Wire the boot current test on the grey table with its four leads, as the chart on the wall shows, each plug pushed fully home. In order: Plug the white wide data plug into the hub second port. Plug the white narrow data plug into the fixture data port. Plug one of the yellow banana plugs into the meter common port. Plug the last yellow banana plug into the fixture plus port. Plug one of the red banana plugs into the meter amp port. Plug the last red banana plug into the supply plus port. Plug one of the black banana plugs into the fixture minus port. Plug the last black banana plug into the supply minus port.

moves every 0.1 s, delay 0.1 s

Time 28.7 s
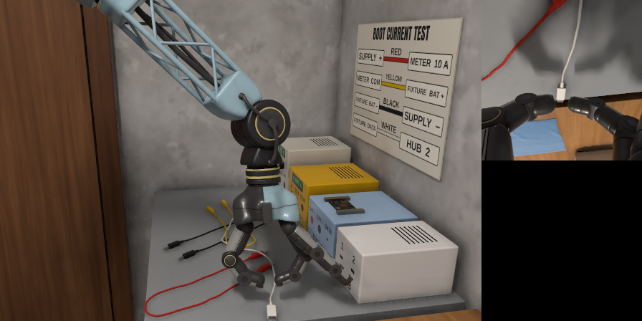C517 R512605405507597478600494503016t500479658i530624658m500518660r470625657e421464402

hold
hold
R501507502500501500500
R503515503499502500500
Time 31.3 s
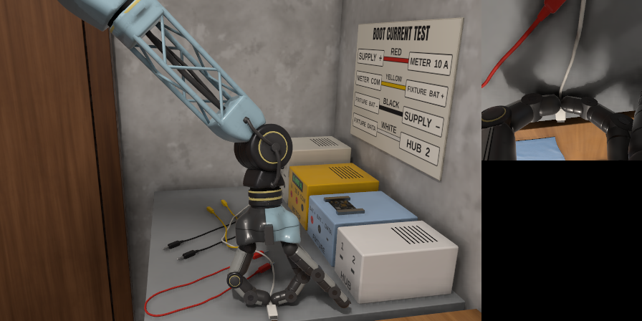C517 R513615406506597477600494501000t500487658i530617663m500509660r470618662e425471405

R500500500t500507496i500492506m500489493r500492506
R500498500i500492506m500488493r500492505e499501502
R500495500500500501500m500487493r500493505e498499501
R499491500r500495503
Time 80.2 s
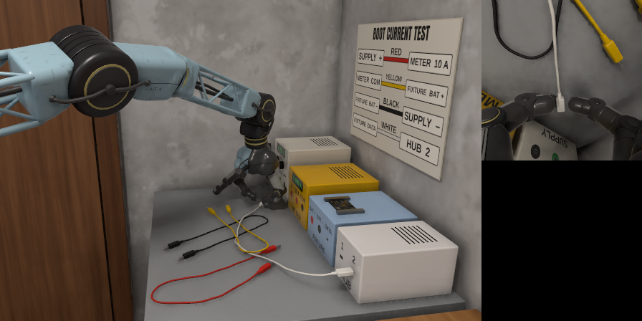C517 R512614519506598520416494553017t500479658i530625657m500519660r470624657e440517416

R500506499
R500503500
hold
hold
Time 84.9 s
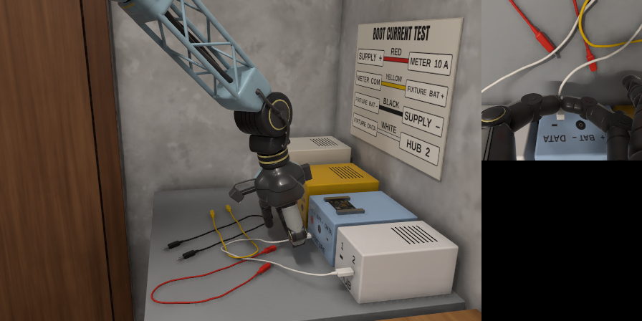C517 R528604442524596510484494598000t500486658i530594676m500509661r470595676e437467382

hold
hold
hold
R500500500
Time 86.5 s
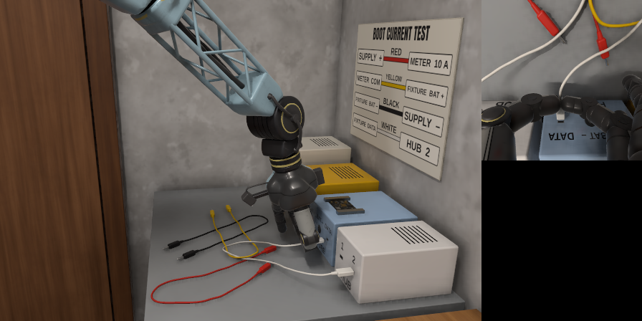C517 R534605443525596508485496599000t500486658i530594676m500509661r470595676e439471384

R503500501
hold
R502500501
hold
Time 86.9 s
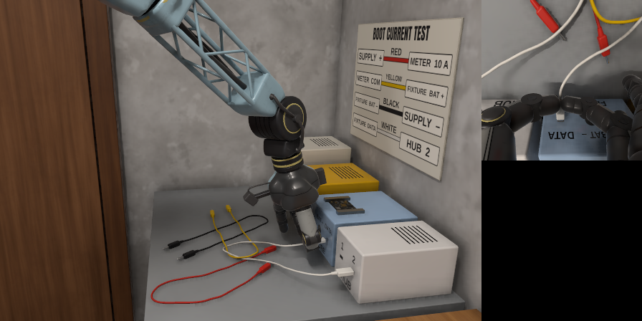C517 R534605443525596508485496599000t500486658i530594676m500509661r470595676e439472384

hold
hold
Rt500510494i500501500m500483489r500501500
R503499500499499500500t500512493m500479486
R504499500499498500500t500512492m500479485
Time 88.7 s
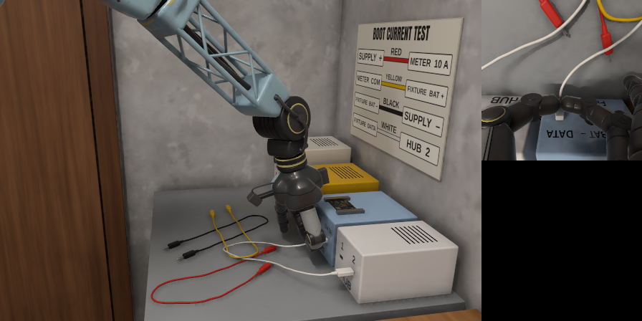C517 R535605443524597508480497598000t500485658i530595676m500509661r470594676e441472382

R479488515500482503500t500496500m500504500
R473488523499477504500t500493500i500512494m500508500r500513494
R471489532498473505500i500517491m500508499r500517491
R471490539498471505500t500497499i500517490r500517490
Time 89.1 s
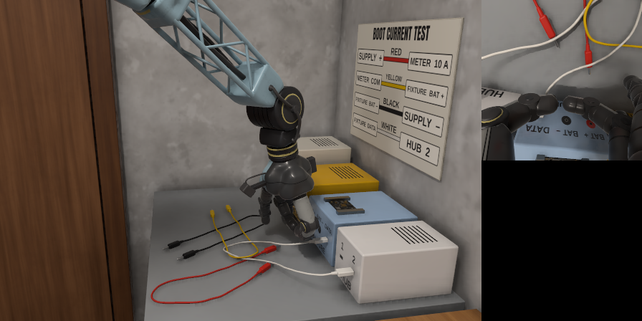C517 R528600450518598512457497590008t500482658i530598675m500513661r470598675e441470379

R471493544498470504500i500516489r500516489
R471497546499470503500t500501500i500513490r500514490
R473499547500470501500i500509493
R474502546501471500500i500505496r500504496
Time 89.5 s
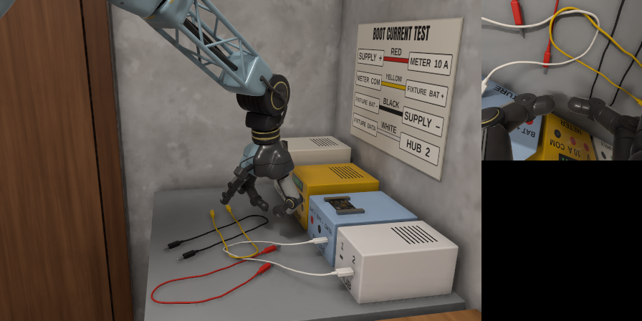C517 R515597468507599515422496563016t500479658i530620661m500518660r470620661e443474381

R474503547502471500500r500502498
R473506546504472500500r500504497
R473508546505472500500
R473509544506472500500r500502498
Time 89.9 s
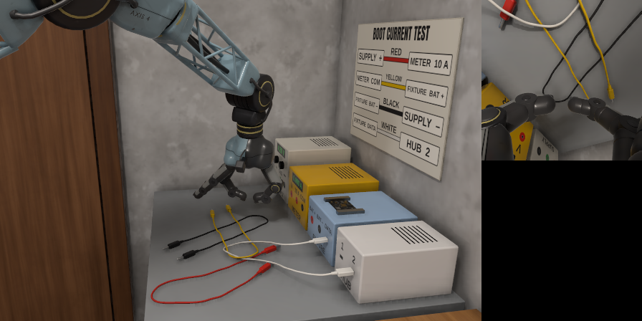C517 R502599491499598520402495518016t500479658i530625657m500518660r470623658e446486389

R477511538507475500500
R482512529507478501500
R489512518506483501500
R494510510504488501500
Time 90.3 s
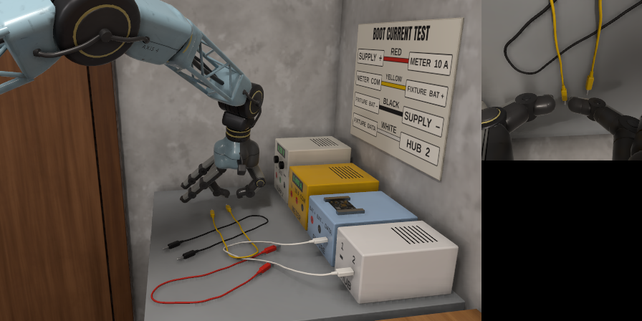C517 R494603505491596525401495485016t500479658i530625657m500518660r470625657e448494393

R497505504503494501500
hold
hold
R501507498500500500500
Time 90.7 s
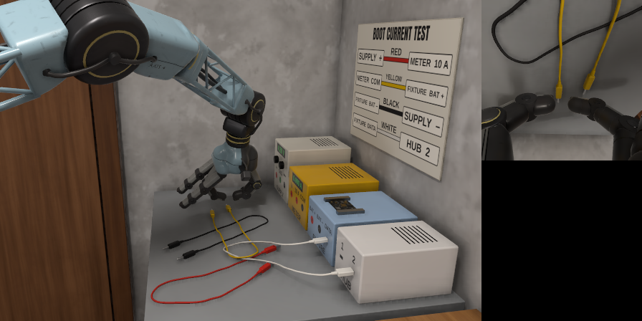C517 R492606507487595528404494473016t500479658i530625657m500518660r470624657e450499393

R502514498
R501518498
R500518498
R500514499
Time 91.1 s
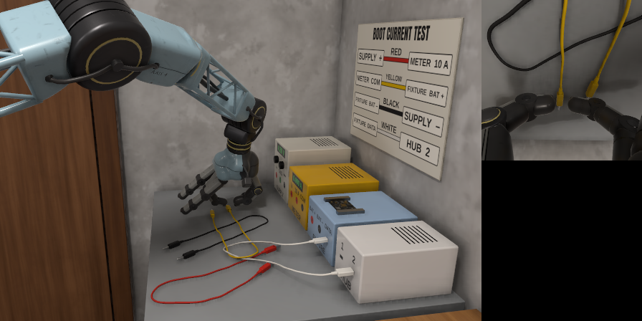C517 R492611507487595528404494473016t500479658i530625657m500518660r470624657e451502393

R500510500
R500505500
hold
hold
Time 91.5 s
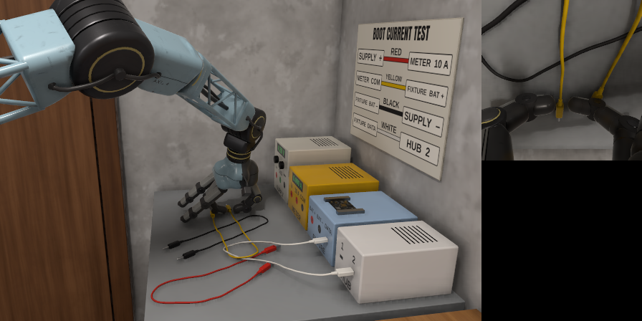C517 R492615507487595528404494473016t500479658i530625657m500518660r470624657e452504393

hold
Rt500503500m500497500
Rt500505500m500495500
hold
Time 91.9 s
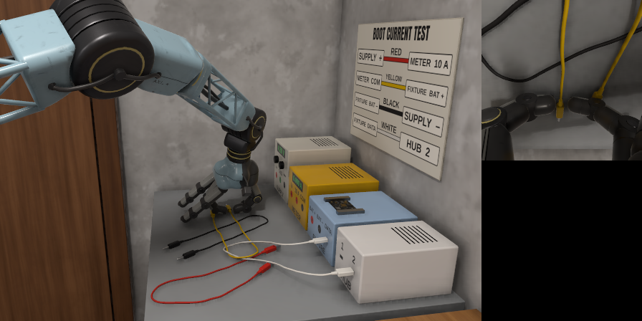C517 R492615507487595528404494473011t500482658i530625657m500516660r470624657e452504393

Rt500504500m500495500
Rt500504500m500495500
Rt500504500
Rt500504500m500496501
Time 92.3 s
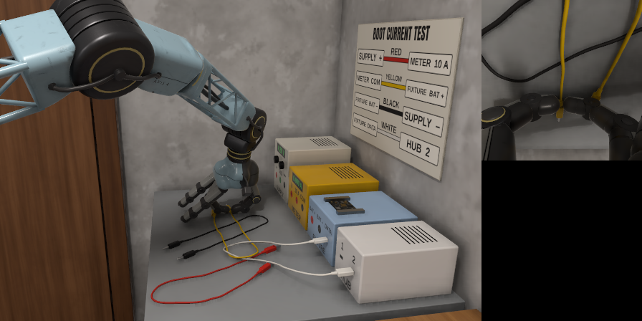C517 R492615507487595528404494473001t500486658i530625657m500510660r470624657e452504393

Rt500504500m500496501
Rt500500499m500499499
Rt500502497i500498502m500495496r500496503
Rt500504496i500494505m500492494r500493506
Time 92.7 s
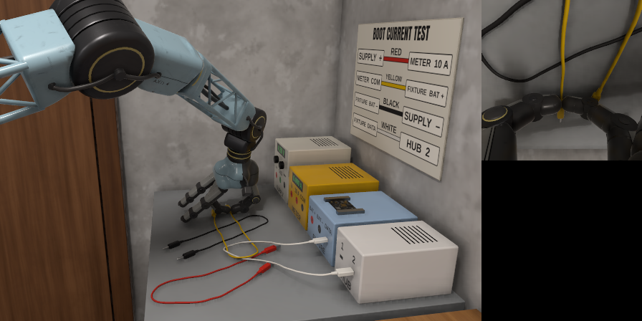C517 R492615507487595528404494473000t500487658i530624658m500510660r470623658e452504393

Ri500491508r500492506
Rt500503498i500492507m500496497r500492506
R500499500t500504498i500492506m500494497r500492506
R500496501t500505497i500491507m500492495r500492505
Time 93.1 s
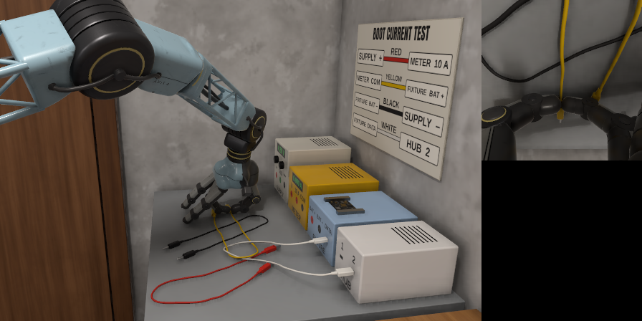C517 R492615506486595527404494473000t500487658i530617664m500510660r470614666e452504393

R500493501t500506497i500492506m500491495r500492505
R500490500t500507496m500489494r500492505
R500487500t500506497i500497502m500491495r500492505
R501484500t500503498i500498501m500494497r500492505
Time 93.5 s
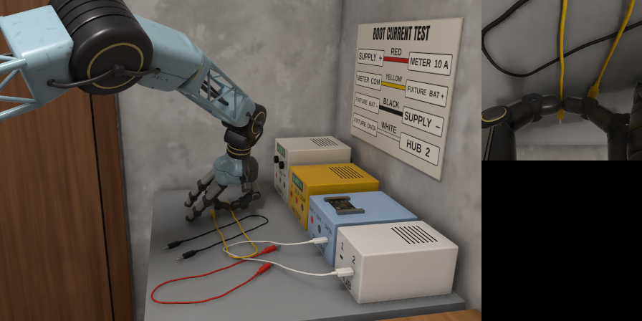C517 R492611507487595527404494473000t500487658i530609670m500510660r470604672e451502393

R501488500r500492504
R500494500i500498501
Ri500496502
hold
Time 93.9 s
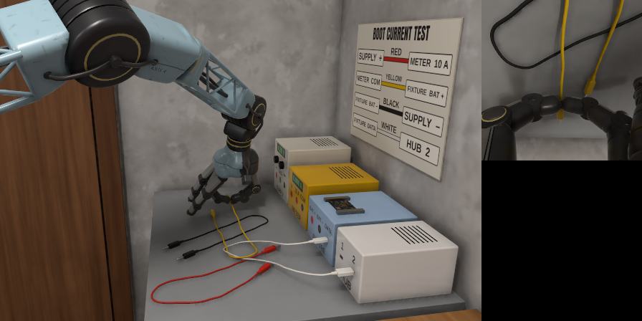C517 R492608507487595528404494473000t500487658i530605672m500510660r470596676e451500393

Rt500504498i500495502m500493496r500498501
R502497503500501500500i500495502
R505493508501504501500i500495503
R508488514502507501500i500494503
R511484519503509500500
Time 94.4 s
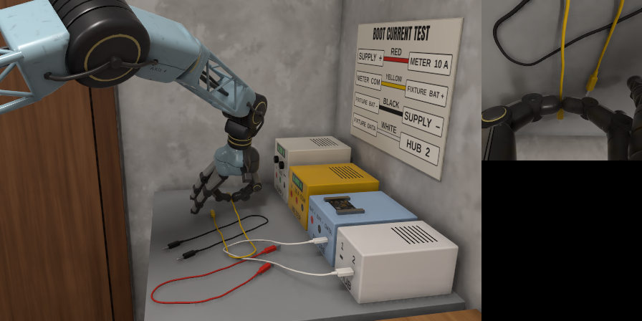C517 R494606509487595529403494477000t500487658i530599675m500509660r470594677e450501394

R513480522503510500500i500498501
R515478522503511500500t500506497i500499500m500491495
R516479522503512500500m500490494
R515479524503512500500t500507496m500489493
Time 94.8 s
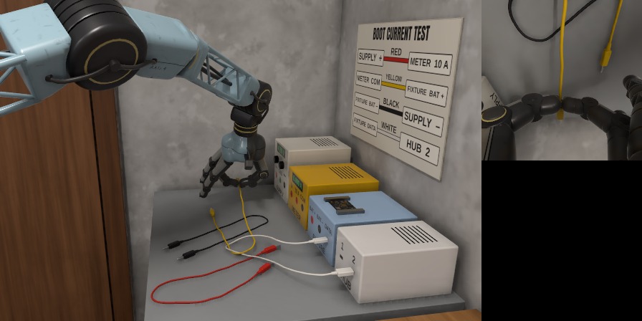C517 R500597518491593534400494492000t500487658i530595676m500509660r470594677e447503400

R514480523503511500500t500508495m500487492
R513481521503510499500t500509494m500486491
R511484517503509499500
R508487513503507499500
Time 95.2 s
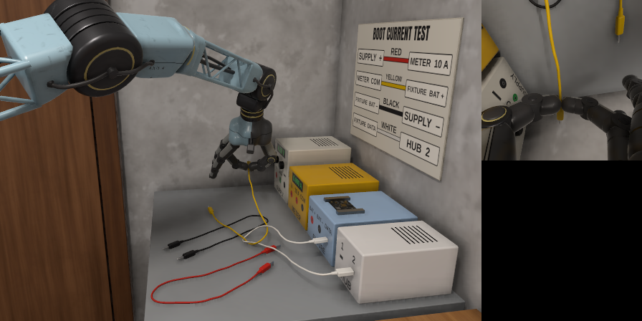C517 R505590527496592538400493507000t500487658i530595676m500509660r470594677e444505406

R505492508502504499500
R502496503t500508496i500499500m500488493
R501499501t500505497m500492496
Rm500493496
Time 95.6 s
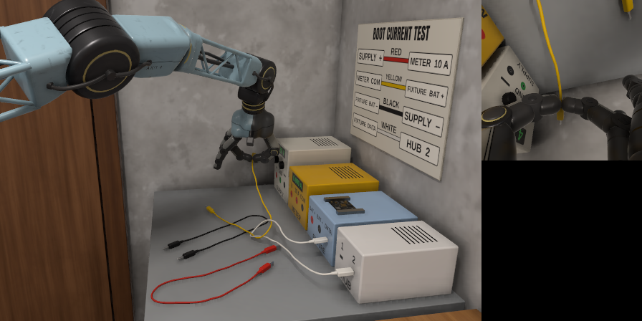C517 R508586531500591541401494513000t500487658i530594676m500509660r470594677e443506409

hold
R500501496499503500500
R500503491497508500500
R501504484496513500500
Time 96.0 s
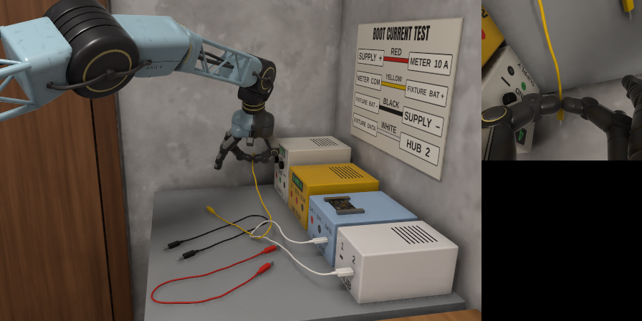C517 R508587530501591540401494515000t500487658i530594676m500509660r470594677e443506408

R502506477494517501500i500501500m500492495
R504506471493521501500t500506496m500490494
R504506467493524501500t500507496m500489494
R504507466494525502500t500508495m500488493
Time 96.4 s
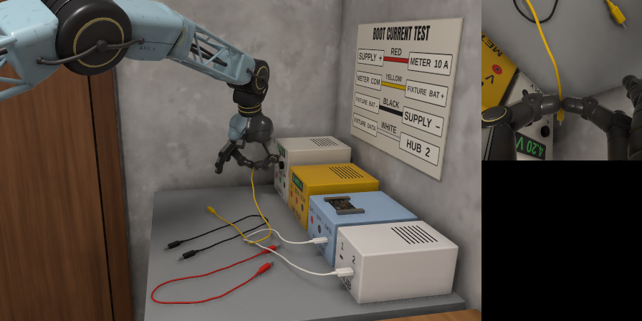C517 R509590519510595531410495543000t500487658i530595676m500509660r470594677e439493405

R504510465494525502500t500509495m500486492
R505513466495525502500t500509494m500486491
R505513467496525502500
R506514467496525503500
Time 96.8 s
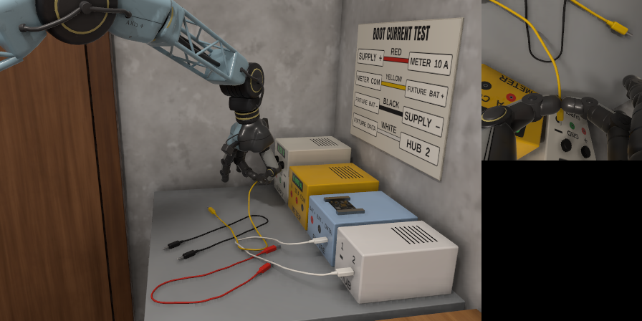C517 R511593506516597520429497571000t500487659i530595676m500509660r470594677e437486404

R507515468496525503500
R508515470496524502500
R511513474497522502500
R511510480498518502500
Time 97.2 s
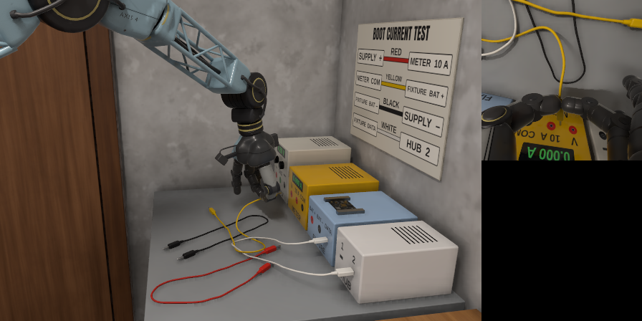C517 R514600492518598509461498592000t500487659i530595676m500509660r470594677e435484405

R510509485498513501500
R507505491499508501500
R503502497
Rt500508495i500499500m500488493
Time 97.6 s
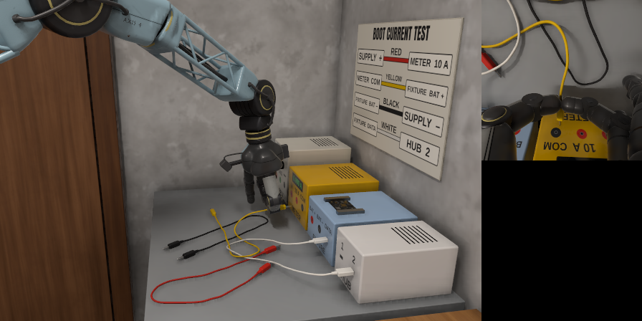C517 R518604485517599504481499598000t500487659i530595676m500509660r470594677e436487406

Rt500505497m500492496
Rm500494496
R501499499499500500500
R504499499499501501500
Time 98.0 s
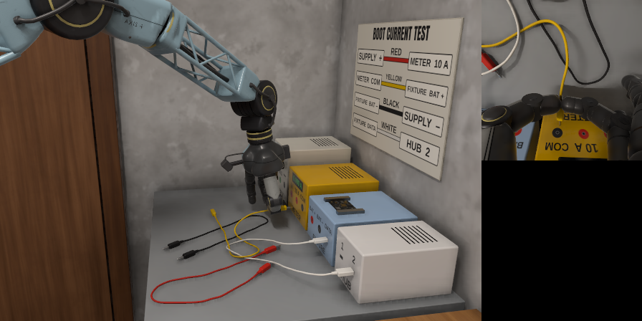C517 R518604485516599503481500598000t500487659i530594676m500509660r470594677e436487406

R506499500499501502500
R507500499499501502500
R505500500500501502500
R505500500
